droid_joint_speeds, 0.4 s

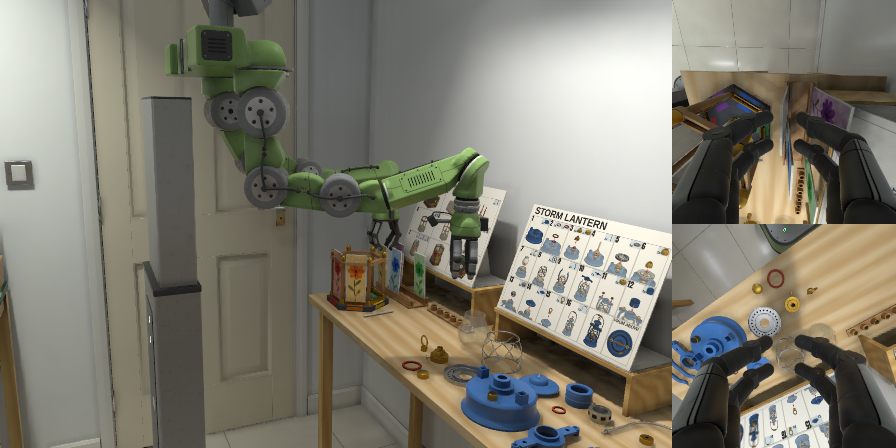R joints 24 3 69 38 57 -141 -29, 522 -388 1051, 1 3 -100, 49 87 3, 24, tips 19 -20 146, 18 20 146, -18 20 146, -18 -20 146. L joints 1 30 33 33 40 -119 -141, 631 209 968, -3 0 -100, 100 0 -3, 24, tips 18 20 146, 18 -20 147, -18 -20 147, -18 20 147. Torso joints 837. Base. Camera -288 -1466 1431, 39 90 -20, 92 -40 2

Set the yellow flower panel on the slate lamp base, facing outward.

[0.00, 0.00, 0.00, 0.00, 0.00, 0.00, 0.00, 0.81, 0.000, 0.000, 0.000, 0.000, 0.000, 0.000, 0.000, 0.000, 0.000, 0.000, 0.000, 0.000, 0.01, 0.01, -0.01, 0.00, 0.00, 0.00, -0.01, 0.83, 0.000, -0.006, 0.000, 0.000, 0.008, -0.001, 0.000, 0.007, 0.000, 0.000, -0.006, -0.001, 0.000, 0.000, 0.000, 0.000]
